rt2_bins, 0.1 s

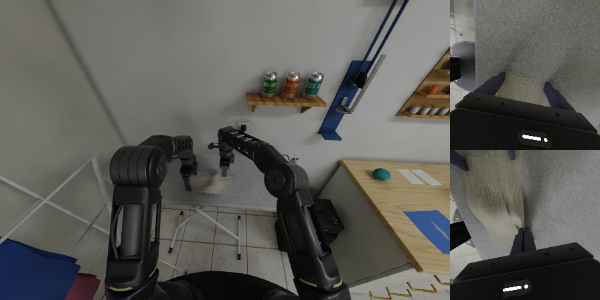R 609 52 919, -2 5 -100, 100 -1 -2, 2. L 566 229 893, -1 0 -100, 100 -6 -1, 99. Camera 58 7 1560, 76 6 -65, 8 -100 0

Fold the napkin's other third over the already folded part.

0 128 130 128 128 128 128 255 128 130 129 128 128 128 26
